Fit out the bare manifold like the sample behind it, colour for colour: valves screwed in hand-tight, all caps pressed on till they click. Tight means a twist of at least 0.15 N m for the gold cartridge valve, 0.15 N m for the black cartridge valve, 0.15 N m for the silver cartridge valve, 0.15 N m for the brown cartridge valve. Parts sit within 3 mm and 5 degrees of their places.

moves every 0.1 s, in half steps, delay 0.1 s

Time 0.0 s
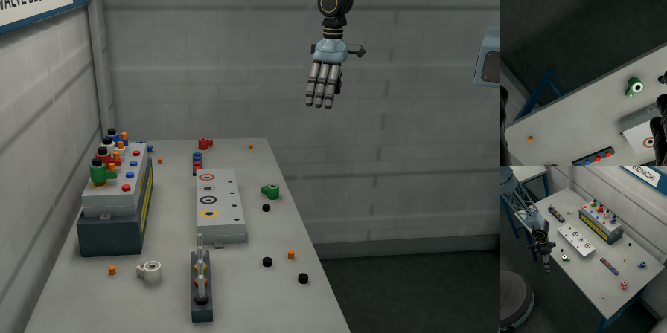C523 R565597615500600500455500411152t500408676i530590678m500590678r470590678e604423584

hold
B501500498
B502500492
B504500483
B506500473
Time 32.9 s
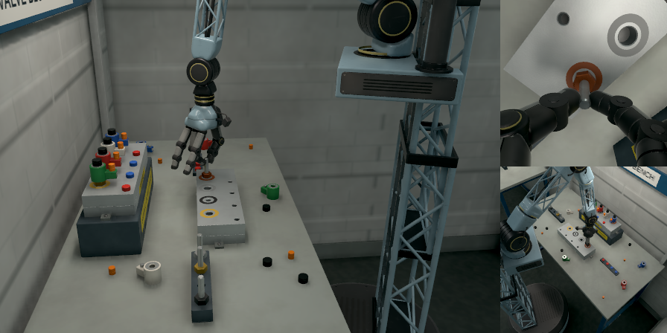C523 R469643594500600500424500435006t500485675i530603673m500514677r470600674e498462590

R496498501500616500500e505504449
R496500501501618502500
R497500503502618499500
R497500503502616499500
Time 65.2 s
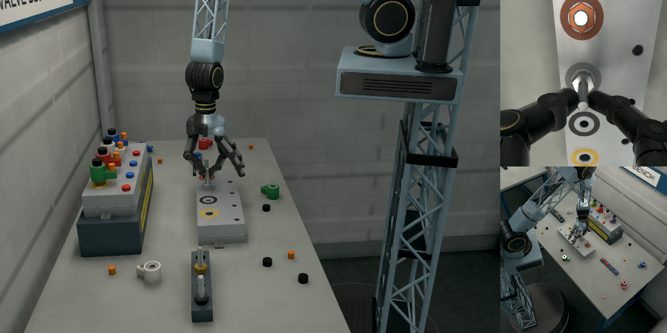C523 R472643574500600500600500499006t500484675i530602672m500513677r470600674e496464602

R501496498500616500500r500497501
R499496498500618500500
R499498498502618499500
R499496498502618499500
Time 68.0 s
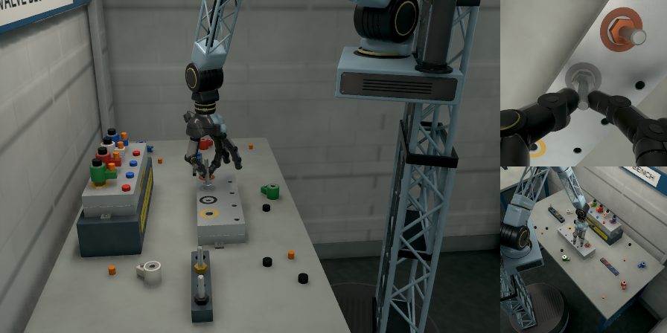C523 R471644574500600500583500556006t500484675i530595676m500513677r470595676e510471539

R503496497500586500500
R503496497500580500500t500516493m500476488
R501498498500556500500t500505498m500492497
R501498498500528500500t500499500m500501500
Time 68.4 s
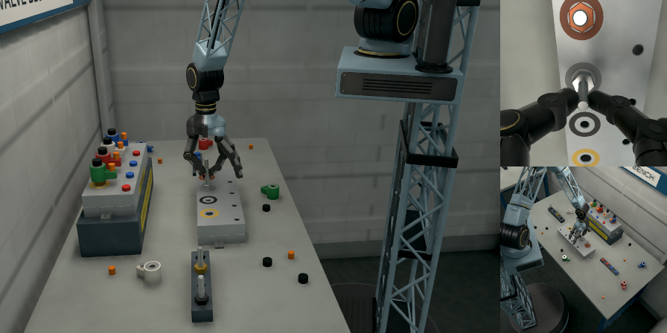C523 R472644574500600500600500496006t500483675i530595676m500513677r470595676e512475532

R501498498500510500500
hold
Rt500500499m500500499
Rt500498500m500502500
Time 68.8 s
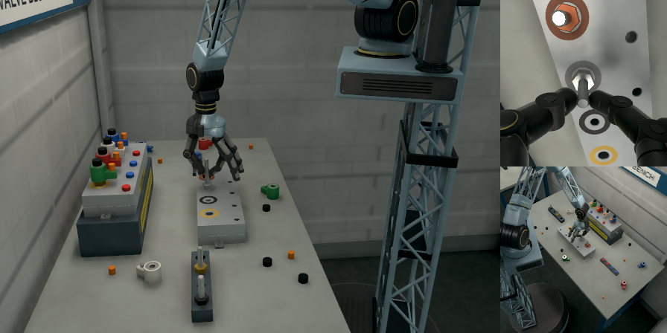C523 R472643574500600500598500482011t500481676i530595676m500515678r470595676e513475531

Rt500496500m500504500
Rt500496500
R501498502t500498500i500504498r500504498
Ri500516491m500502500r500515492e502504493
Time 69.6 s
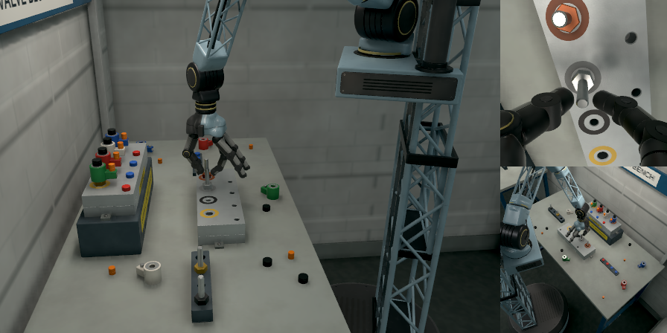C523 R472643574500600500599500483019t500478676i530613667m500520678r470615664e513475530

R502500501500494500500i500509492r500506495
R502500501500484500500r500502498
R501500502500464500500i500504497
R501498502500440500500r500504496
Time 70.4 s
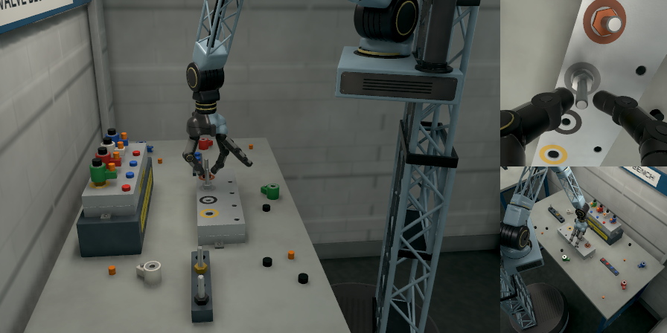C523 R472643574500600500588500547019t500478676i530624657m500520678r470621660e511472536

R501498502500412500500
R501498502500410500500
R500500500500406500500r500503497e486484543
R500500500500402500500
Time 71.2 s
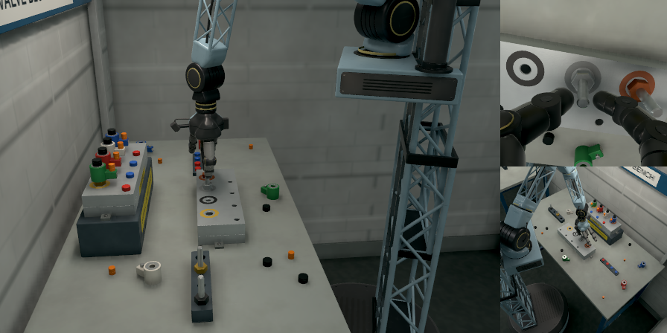C523 R472643574500600501467499594019t500478676i530625657m500520678r470619662e505465555

R498500501500386500500r500503497
R500498500498386501500r500503497
R502498499499388498500
R500500500499388498500r500505496
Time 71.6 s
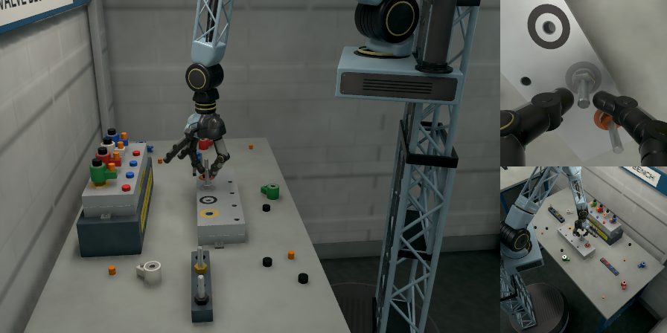C523 R472643574500600500408500538019t500478676i530625657m500520678r470616664e502463566

R499500498500386500500
R501500502500386500500
R501500502500386500500r500505496
R500500500500386500500r500504496
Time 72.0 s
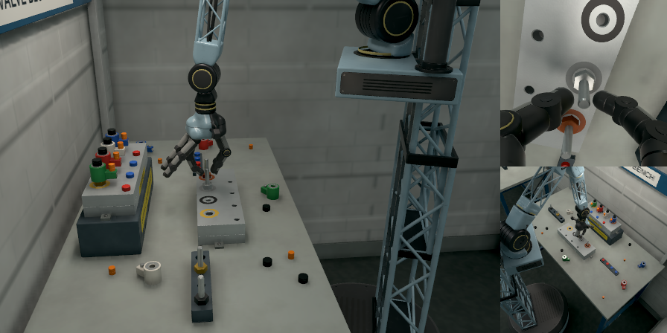C523 R472643574500600501410500456019t500478676i530625657m500520678r470621661e501462574

R500498500499388498500
R502498499499388498500r500504496
R502500499500386500500e494500524
R500500500500386500500
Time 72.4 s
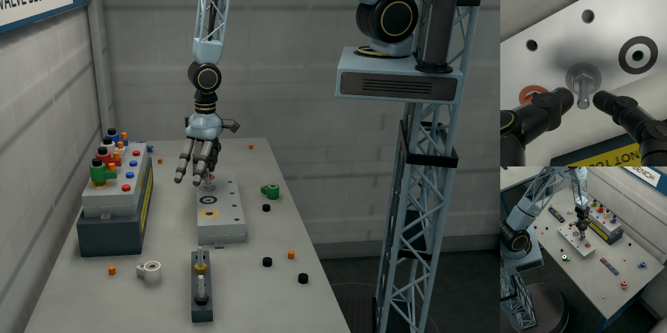C523 R472643574500600500473500404019t500478676i530625657m500520678r470621661e499462581

R500500500500388500500
R501500502500388500500
R501500502500386500500r500505496
R500500500500386500500e494504539
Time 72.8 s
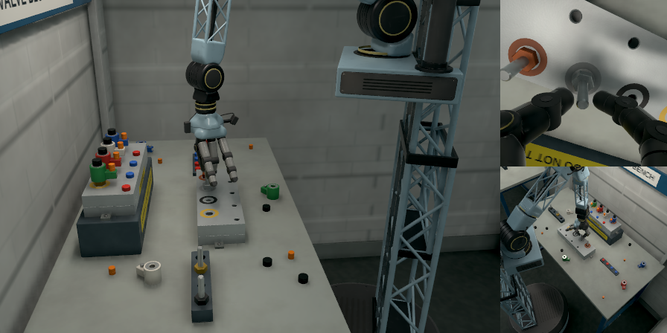C523 R472643574500600500554501416019t500478676i530625657m500520678r470621660e498462587

R501500502500386500500r500503497
R501500502500386500500e492508550
R501500502500402500500t500502500m500498500e493508545
R500500500500440500500t500505500m500495500
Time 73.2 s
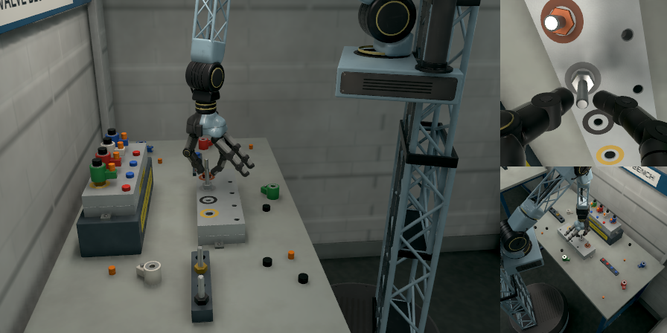C523 R472643574500600500599500484019t500478676i530625657m500520678r470625657e497463596

R501500498499476498500
Rt500505500m500495500
R501498502498500501500t500499500m500495500
Rt500499500m500495500
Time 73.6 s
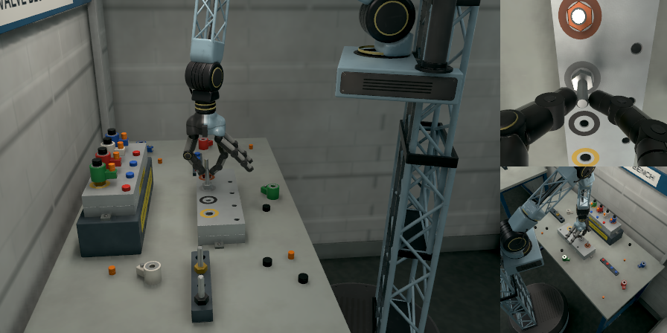C523 R472643574500600500600500503011t500481676i530625657m500515678r470625657e496464601

Rt500503499m500497499r500499501
R500500500500504500500t500513495i500495504m500485493r500495504
R498500501500512500500t500521491i500493506m500475486r500493506
R500500500500534500500t500523489i500493506m500470483r500493506
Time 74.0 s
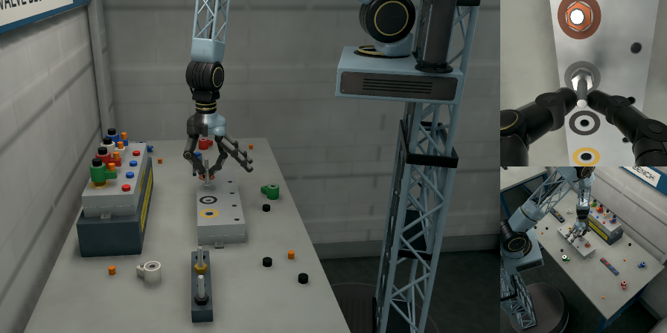C523 R472643574500600500600500501008t500482676i530622659m500513678r470622659e496464601

R501500502500572500500t500522490i500492506m500470483r500492506
R501500502500600500500i500492506m500470484r500492506
R501500502500612500500i500492506r500492506
R501500502502614499500i500492505r500492505
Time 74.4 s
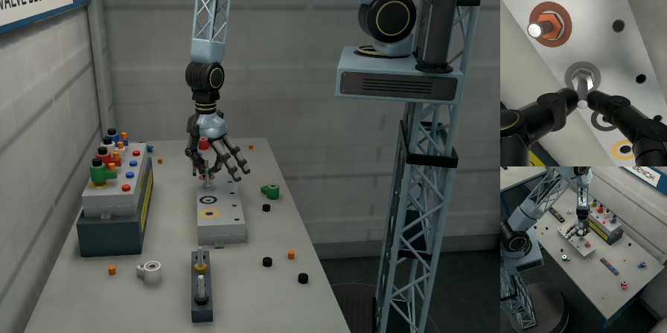C523 R472643574500600499585500448006t500483675i530613666m500512677r470613666e497463595

R501500502502614499500i500492505r500492505
R501500502500614500500i500492505r500492505
R501500502500614500500i500492505r500492505e508498459
R501500502500614500500i500493504r500493504
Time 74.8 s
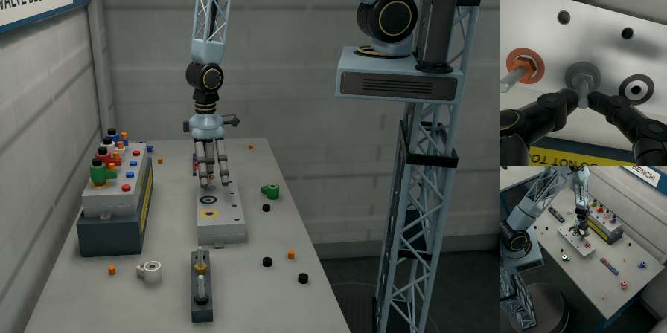C523 R471644574500600500518500402006t500483675i530604672m500513677r470604672e498462587

R501500502500612500500
R501500502500612500500
R501500502500612500500
R501500502500612500500t500520491i500498501m500469483r500498501
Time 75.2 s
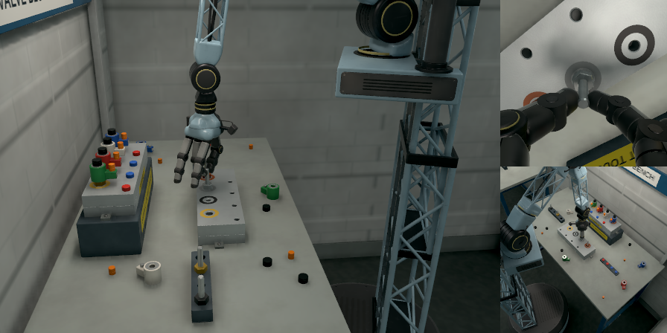C523 R471644574499600500439499420006t500484675i530599675m500513677r470599675e499462580

R501498502500612500500
R501498502499612498500
R502498499499612498500
R502498499500612500500
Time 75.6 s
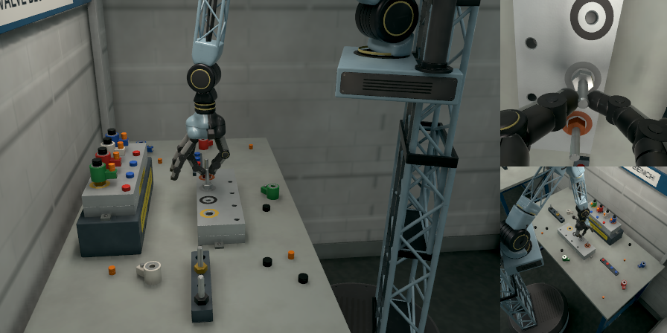C523 R471644574500600500400500491006t500483675i530597676m500513677r470597676e501462574

R502500499502612499500
R502500499500612500500e512508445
R502500499500612500500
R502500499500612500500
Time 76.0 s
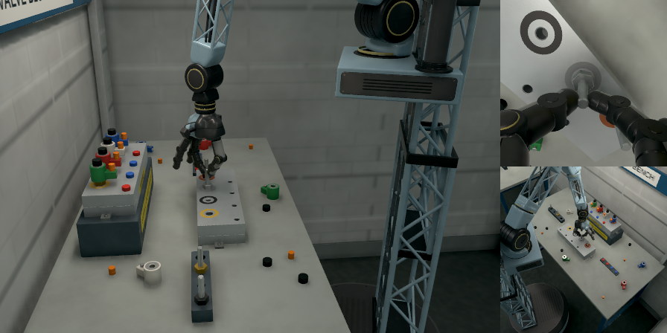C523 R471644574500600500427500568006t500483675i530597676m500513677r470597676e503463565

R502500499500610500500
R502500499500606500500
R502500499500602500500
R502500499500598500500
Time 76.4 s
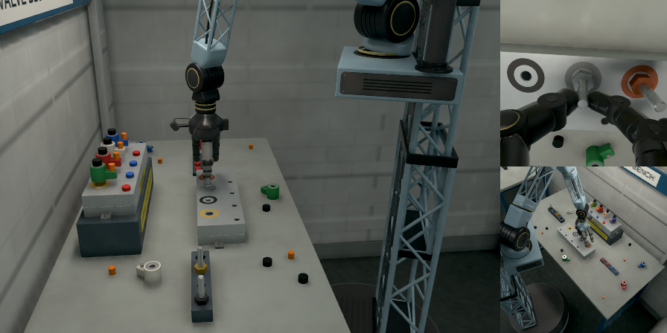C523 R472644574500600500498500600006t500483675i530597676m500513677r470597676e506466553

R502500499500596500500
R502500499500594500500
R502500499500592500500e517522448
R500500500500590500500
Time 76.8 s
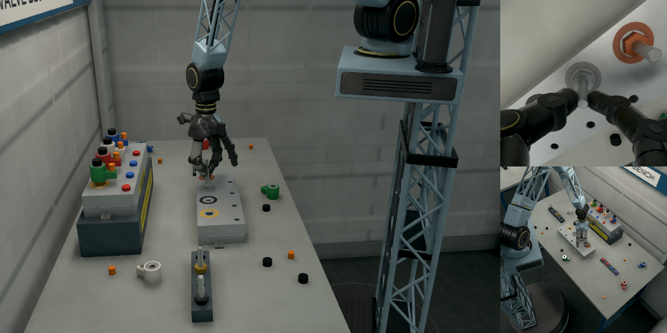C523 R472644574500600500563501578006t500483675i530597676m500513677r470597676e509469543

R500500500500588500500
R500500500500584500500
R500498500500580500500e512516468
R500498500500570500500
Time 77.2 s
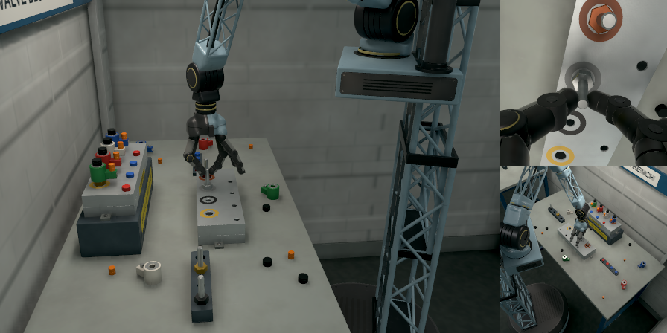C523 R472644574500600499597500525006t500483675i530597676m500513677r470597676e511473535

R500500500500558500500
R501500504500546500500
R501500504500536500500t500518492i500499500m500472486r500499500
R501500504502522499500t500521490m500469483
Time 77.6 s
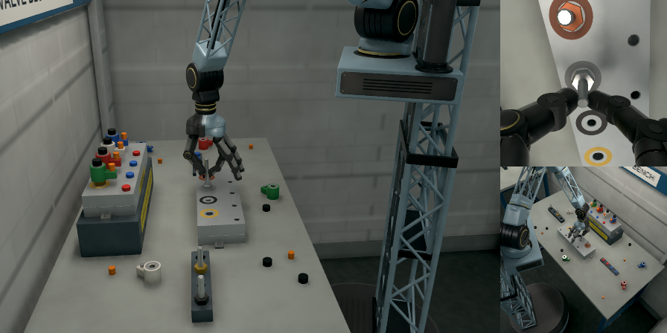C523 R472644574500600499599500485006t500483675i530597676m500513677r470597676e513475531

hold
R502500501500502500500i500498500r500498500
Rt500520491
R501500502
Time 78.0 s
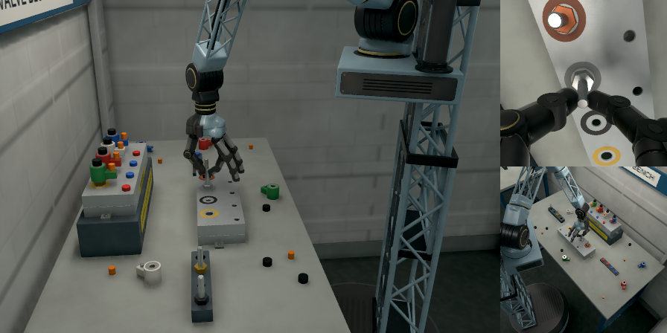C523 R472644574500600500598500478006t500483675i530595676m500513677r470595676e513476529

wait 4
Rt500511496m500484493
R500502500t500501500m500499500
R500500500t500499500m500501500
R500500500500494500500
R501500502500468500500t500499499m500500499
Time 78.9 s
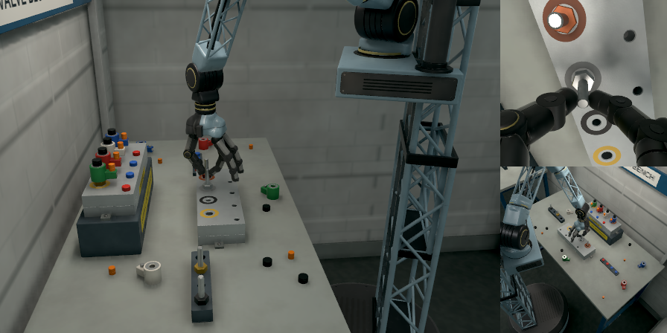C523 R472644574500600500598500479010t500482676i530594676m500515678r470594676e513476530

R501500504500438500500i500502499m500501500r500502499
R502500506500424500500t500495500i500504498m500505500r500504498e490486525
R501498504500422500500t500490500i500514493m500511500r500515493
R500498500500422500500t500487500i500522488m500513500r500522488
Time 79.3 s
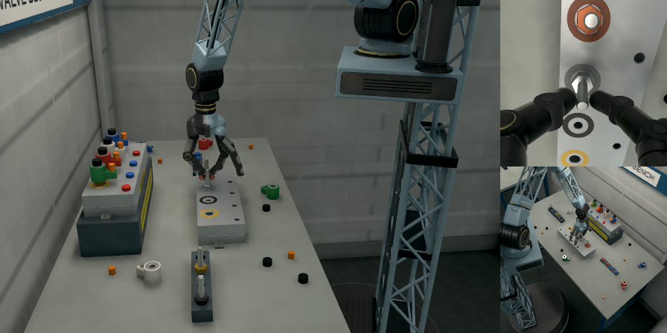C523 R472644575500600500597500522015t500479675i530596675m500517678r470596675e512474533

R500500500500428500500t500487500i500520488m500513500r500520488
R500508500497454503500i500514490r500515489e484490533
R502516501495482505500t500496500i500510492r500510492e479496539
R502526501497498505500e477506531
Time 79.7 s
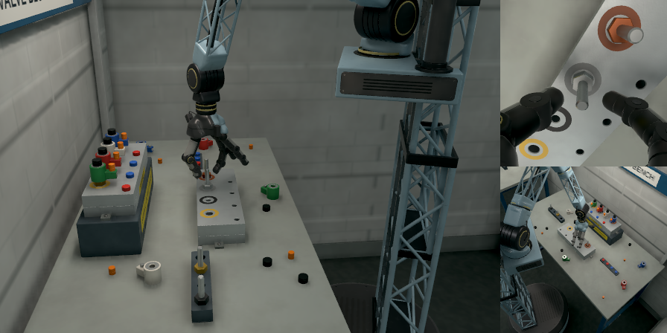C523 R472645574499600499580502561042t500466676i530618662m500531678r470619662e509471540

R500530500i500505496
R500530500r500501499
R500528500
R501522502
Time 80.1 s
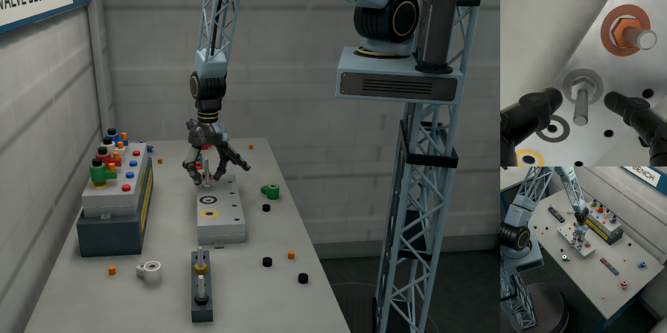C523 R472651574497600498580503561043t500466676i530625657m500532678r470624658e505474544

R501514502t500501500m500499500
R500506500t500505500m500495500
Rt500508500m500492500
R500500500t500511500m500489500
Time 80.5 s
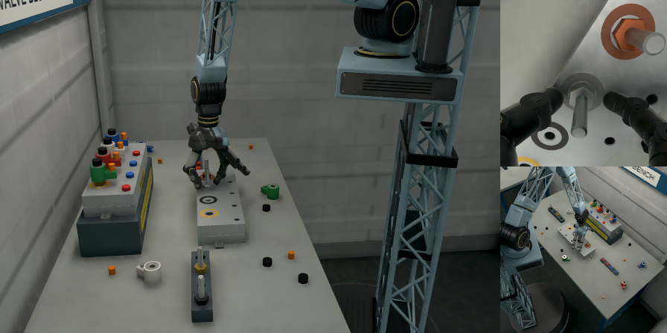C523 R472654574497600498580503560039t500468676i530625657m500530678r470623659e503476545

Rt500511500m500489500
Rt500502499m500497499
Rt500507497i500497503m500489495r500499500
Rt500514494i500493506m500478490r500496503
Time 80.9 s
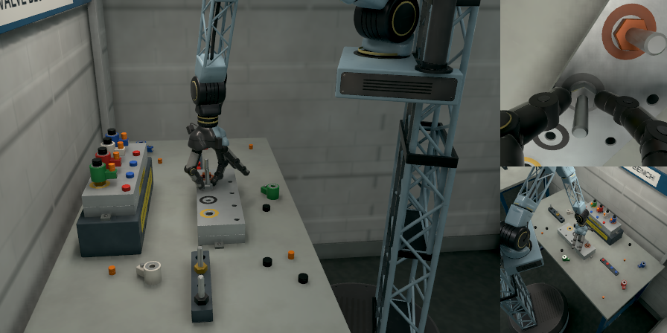C523 R472654574497600498580503560024t500474676i530625657m500522678r470622659e502476545

Rt500520492i500493506m500471487r500493506
Ri500492506m500473488r500493505
Rt500521492i500492506m500472487r500495504
Ri500492506r500495503
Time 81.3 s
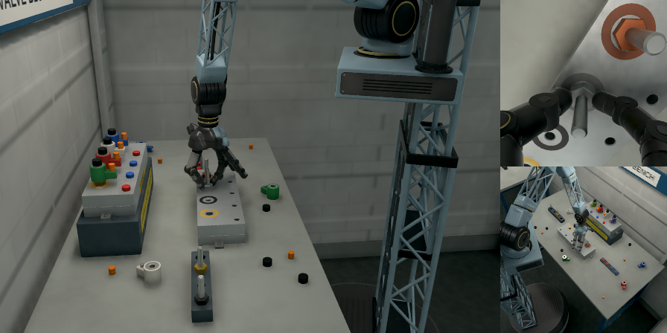C523 R472654574497600498580503560020t500476675i530616664m500519676r470613667e502477545

Ri500492505r500494504
Ri500492505
R500498500500506500500i500492505r500495503
R502498499500512500500i500492505
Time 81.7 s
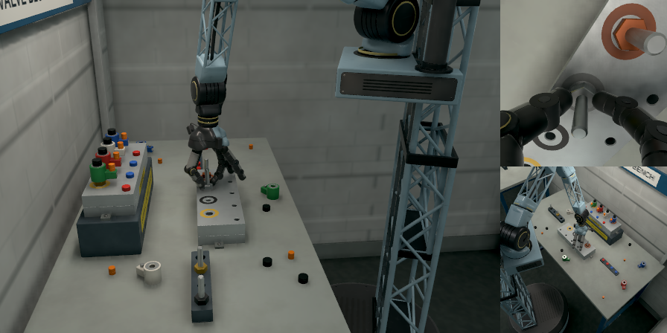C523 R472654574497600498580503560020t500476675i530607670m500519676r470607671e502477545

R502500499500516500500
R502500499500518500500i500496502r500497501
R502500499500520500500
R502500499500520500500r500497502
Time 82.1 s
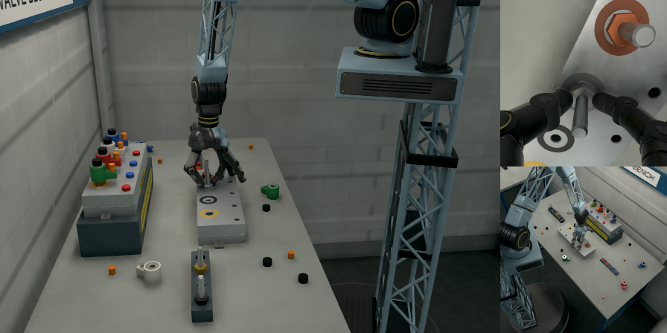C523 R472654574497600498586504550019t500477675i530600675m500519676r470602673e503476545

R502502499500514500500i500499500r500495502e501506489
R500502500500510500500
R500502500499508498500i500498501r500498501
R500502500499508498500i500497501r500497501
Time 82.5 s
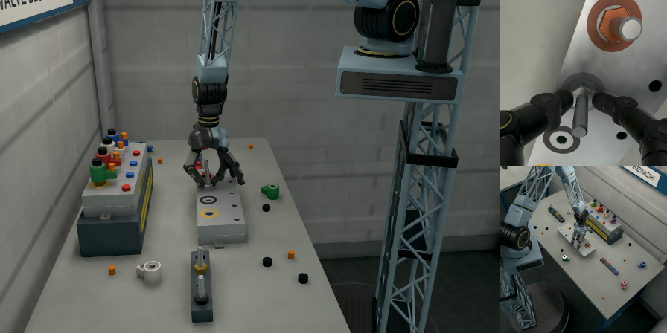C523 R472653574496600499591504542019t500477675i530598675m500519676r470597675e503477544

R500502500500506500500t500516494m500475490r500498501
R500500500500500500500t500513496i500500499m500481493r500499500
Rt500509497i500505498m500486495r500505498
Rt500505499i500508496m500492498r500508496
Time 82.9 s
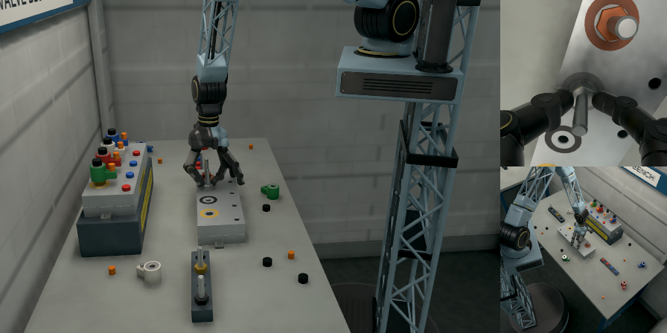C523 R472653574497600498591504540018t500478675i530596675m500519677r470596676e503476544

Rt500501500i500511494m500497500r500511494
Ri500511493m500497499r500512493
hold
Rt500501500i500500501m500498500r500499500
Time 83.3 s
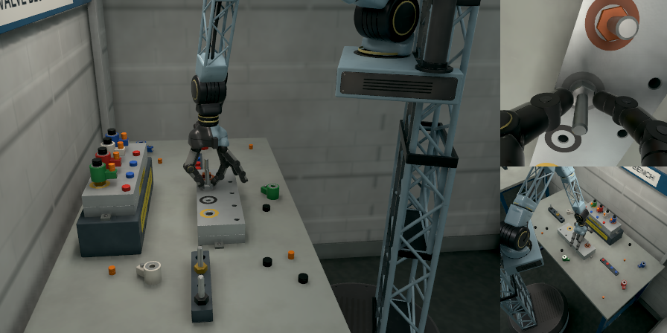C523 R472653574497600498591504540019t500477675i530608669m500520677r470608669e503476544

R500504500t500501500i500493504m500499500r500492505
Rt500499500i500492505m500501500
R501504502
Rt500498500m500501500r500498501
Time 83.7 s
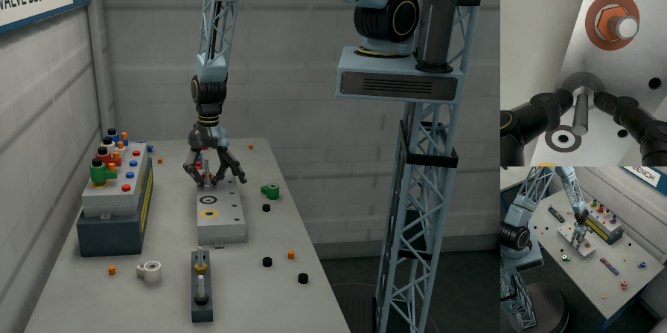C523 R472653574497600498591504540021t500477675i530603672m500521677r470603673e503476544

R500500500t500497500m500502500
R500490500t500493500i500505497m500507500r500505497
R498476501t500489500i500513492m500510500r500514491
R498460501t500492501i500516489r500516489
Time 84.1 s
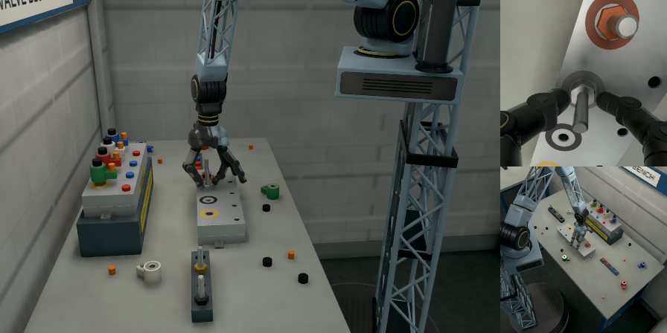C523 R472652574497600498592504540029t500472675i530604672m500525677r470604672e504476544

R500448500t500496501i500515489m500505501r500515489
R501444498500498500500i500511492r500511492
R502446493500494500500i500507494r500507494
R502458475500482500500e538474473
